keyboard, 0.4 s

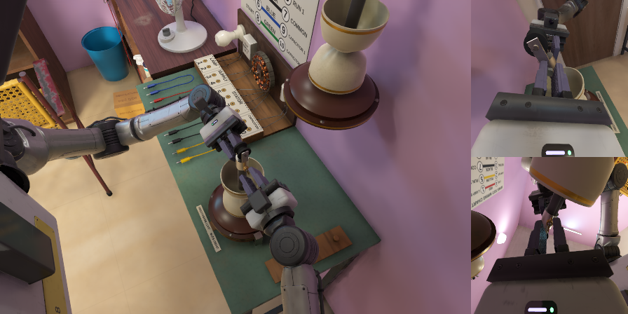R 25 593 351, -43 7 90, -73 56 -39, 16. L -7 593 416, 43 1 -90, -74 57 -35, 12. Base. Camera 866, -1 83 56, 100 2 0

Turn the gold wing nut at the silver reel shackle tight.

R> i21 q3 l43 L> k17 j35 x12
